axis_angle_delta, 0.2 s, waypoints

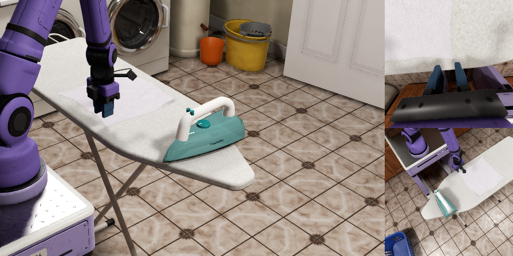R 637 103 937, 0 0 -100, 7 -100 0, 26. Camera -276 -1259 1881, 59 62 -52, 74 -67 4

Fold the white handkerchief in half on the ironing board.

position: 1.9 -0.5 -2.8; rotation: 0.21 -0.73 0.65 0.1
